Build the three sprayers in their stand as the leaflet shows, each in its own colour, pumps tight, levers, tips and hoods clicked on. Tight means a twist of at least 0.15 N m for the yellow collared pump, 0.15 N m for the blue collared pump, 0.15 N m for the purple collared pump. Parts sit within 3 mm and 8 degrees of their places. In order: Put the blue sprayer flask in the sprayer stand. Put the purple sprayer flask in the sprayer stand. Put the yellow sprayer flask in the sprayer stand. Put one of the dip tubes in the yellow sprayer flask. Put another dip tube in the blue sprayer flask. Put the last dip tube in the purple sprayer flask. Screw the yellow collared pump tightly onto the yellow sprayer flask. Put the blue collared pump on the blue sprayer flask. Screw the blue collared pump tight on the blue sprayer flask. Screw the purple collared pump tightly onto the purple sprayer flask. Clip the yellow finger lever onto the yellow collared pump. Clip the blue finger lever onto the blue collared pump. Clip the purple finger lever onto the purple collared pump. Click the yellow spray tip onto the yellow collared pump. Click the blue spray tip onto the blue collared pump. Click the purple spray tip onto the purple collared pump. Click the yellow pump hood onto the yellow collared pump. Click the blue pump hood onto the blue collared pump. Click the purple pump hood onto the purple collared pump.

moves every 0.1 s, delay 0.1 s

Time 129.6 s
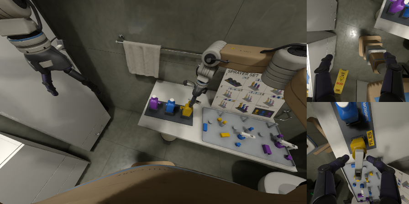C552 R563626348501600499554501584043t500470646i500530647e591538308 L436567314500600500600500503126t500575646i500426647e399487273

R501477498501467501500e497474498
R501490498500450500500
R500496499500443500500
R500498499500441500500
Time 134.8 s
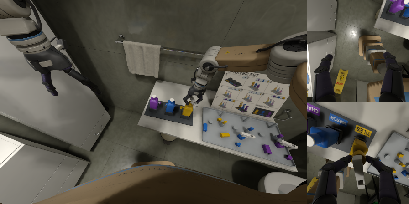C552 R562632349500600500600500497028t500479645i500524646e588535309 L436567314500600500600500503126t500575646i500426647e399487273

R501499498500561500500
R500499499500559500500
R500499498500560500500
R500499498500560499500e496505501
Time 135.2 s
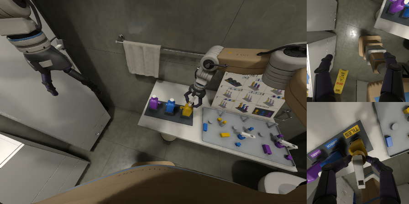C552 R562632349499600500562501421028t500479645i500524646e590539308 L436567314500600500600500503126t500575646i500426647e399487273

R500499498499560499500e495499501
R500499498500559500500e495499501 Le503501502
R500498498500560500500e496501501
R500499498500559500500e495501502
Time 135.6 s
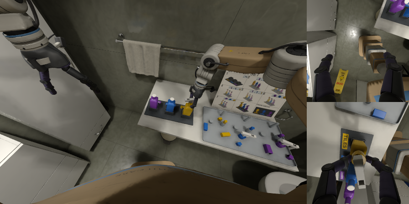C552 R562631349500600501479501402028t500479645i500524646e590540308 L436566314500600500600500503126t500575646i500426647e399487272

R500500498499561500500e495503501
R501499498500560500500e497501501 Le502501502
R500498498500560500500e496502501
R500499498500559501500e497499501
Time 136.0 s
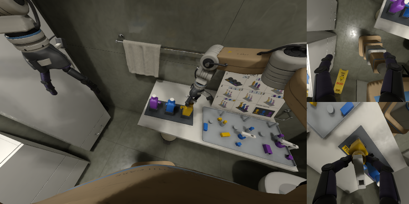C552 R562632349501600500411501454028t500479645i500524646e590540308 L436566314500600500600500503126t500575646i500426647e399487272

R500500498500560500500
R500498498500559500500e496500502
R500499498500560500500e496499500
R500499499500561500500e495499500
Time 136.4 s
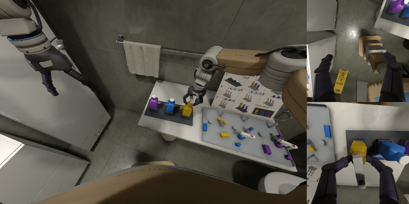C552 R562632349501600500408501539028t500479645i500524646e589541308 L436567314500600500600500503126t500575646i500426647e399487273

R500498499500559500500
R501498498500559500500e498502499
R501499498500560500500e497500500
R500499498500560500500e497501500
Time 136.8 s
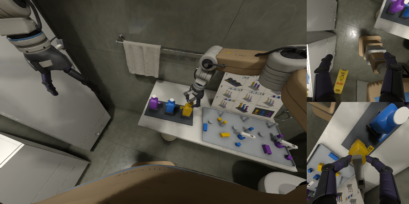C552 R562632349501600500470500596028t500479645i500524646e589541308 L436567314500600500600500503126t500575646i500426647e399487273

R500499498500561500500
R500498498500556500500t500521491i500467485
R501498498500535500500t500507498i500488497
R501499498500514500500t500499500i500501500
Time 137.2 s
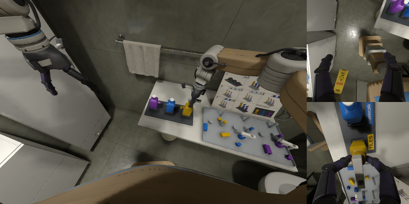C552 R562632349500600500550500587028t500479645i500524646e590542308 L436566314500600500600500503126t500575646i500426647e399487272

R500499498t500497500i500503500
Rt500496500i500505500
Rt500493500i500505500
Ri500503500
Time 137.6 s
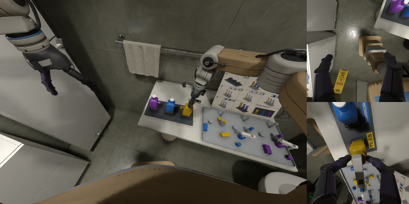C552 R562632349500600499554500584037t500475646i500528647e590543308 L436566314500600500600500503126t500575646i500426647e399487272

Ri500501500
R500496498t500499500
R500484498
R500470498500499500500e500479501
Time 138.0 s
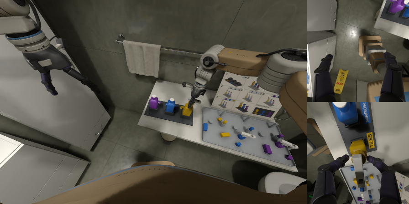C552 R562631349500600499554500584043t500470646i500530647e590543308 L436566314500600500600500503126t500575646i500426647e399487272

R500463498500495500500e499469500
R500463499500487500500e497466499
R500477499500469500500e495475499
R501491498500452500500e494487500
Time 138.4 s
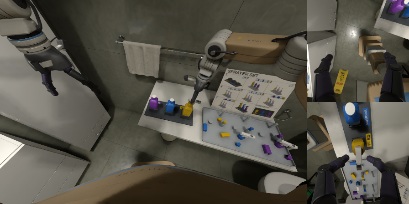C552 R562617350500600500542500591043t500470646i500530647e591532308 L436567314500600500600500503126t500575646i500426647e399487273

R501497498500444500500e495491500
R501498498500444500500
R500498498500443500500
R500499498500442500500
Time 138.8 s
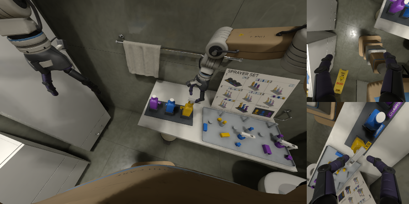C552 R562616349500600500464500593043t500470646i500530647e590527307 L436567314500600500600500503126t500575646i500426647e399487273

R500498499500442500500
R500498498500443500500
R500498498500443500500
R501499498500443500500e497501501
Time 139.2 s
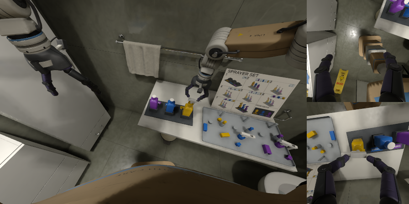C552 R562616349500600500406500534043t500470646i500530647e589523307 L436567314500600500600500503126t500575646i500426647e399487273

R501498499500444500500
R501498499500443500500e498502501
R500498499501442500500
R500499498501443500500e499503501
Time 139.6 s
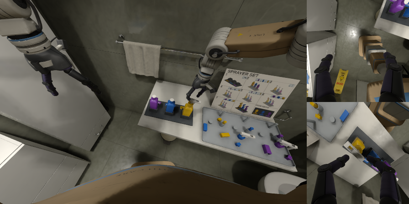C552 R562616349500600500412500453043t500470646i500530647e589523307 L436567314500600500600500503126t500575646i500426647e399487273

R500498498500442500500e499504501
R500498498500443500500
R500498499500443500500e497501501
R500499499500443500500
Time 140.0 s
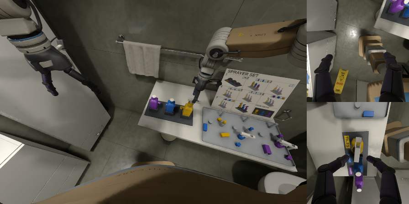C552 R562616349500600500476500403043t500470646i500530647e589522307 L436567314500600500600500503126t500575646i500426647e399487273

R501499498500442500500e497502501
R500498498500442500500e499501500
R500498498500442500500e499504501
R500498499500443500500
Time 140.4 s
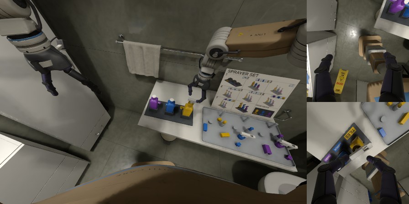C552 R562616349500600500557500418043t500470646i500530647e589522307 L436567314500600500600500503126t500575646i500426647e399487273

R501499499500443500500e497502501
R500498499500444501500e499504501
R501499498500443501500
R501499498501443500500e497500501
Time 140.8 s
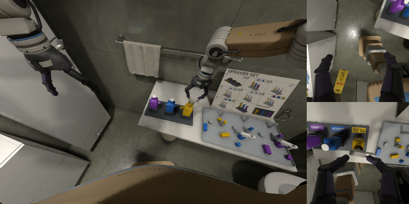C552 R562615349500600499599500487043t500470646i500530647e589523307 L436567314500600500600500503126t500575646i500426647e399487273

R500498498501447500500
R500499498500455500500
R500499499500473500500
R500499499500490500500
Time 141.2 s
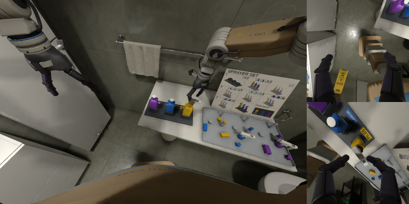C552 R562616349500600500584500554043t500470646i500530647e588521307 L436567314500600500600500503126t500575646i500426647e399487273

hold
hold
R500507498
R500517498
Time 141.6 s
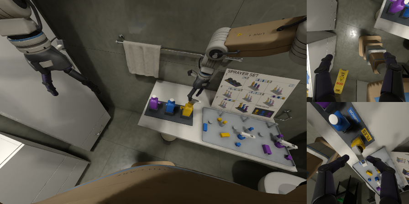C552 R562616349500600500582500557043t500470646i500530647e588521307 L436567314500600500600500503126t500575646i500426647e399487273

R500526498
R501529499
R501528498
R501521498t500505500i500495500
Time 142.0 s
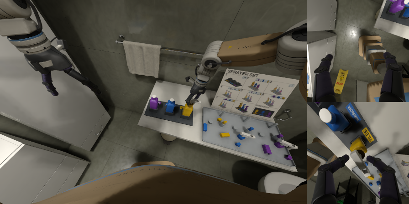C552 R562628349500600499582500557043t500470646i500530647e586527308 L436567314500600500600500503126t500575646i500426647e399487273

R500512498
Rt500505500i500495500
Rt500505500i500495500
Rt500505500i500495500
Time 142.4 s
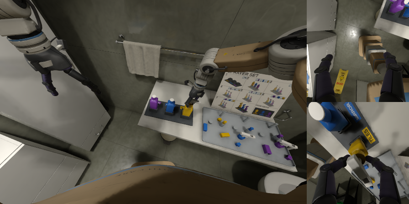C552 R562632349500600500582500557033t500476646i500525647e586532309 L436567314500600500600500503126t500575646i500426647e399487273

Rt500501500i500498500
Rt500510496i500483494
Rt500521491i500467485
R500498499500503500500t500528487i500459478
R500498499500523500500
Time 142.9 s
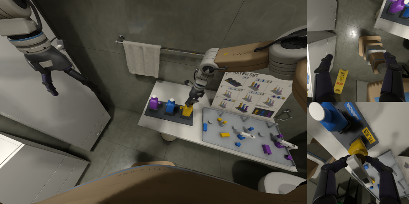C552 R562632349500600500582500557029t500478645i500523646e586532309 L436567314500600500600500503126t500575646i500426647e399487273

R500499498500544500500t500528487i500460479
R501499498500553500500
R501499499500555500500
R500499498500557500500
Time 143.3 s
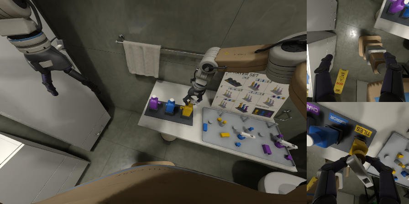C552 R562632349500600500600500498028t500478645i500523646e587535309 L436567314500600500600500503126t500575646i500426647e399487273

R500499498500557500500
R500499498500557500500
R500499498500556500500
R501499498500557500500e499507501
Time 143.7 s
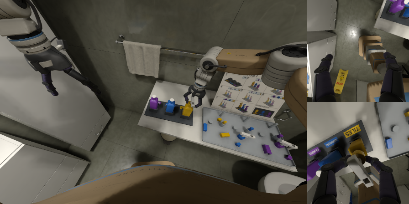C552 R562633349499600500566501425028t500478645i500523646e590539308 L436567314500600500600500503126t500575646i500426647e399487273

R501499498500557499500
R500499498499556499500e494502501
R500499498499557500500e495499501 Le502502502
R500498498500556500500
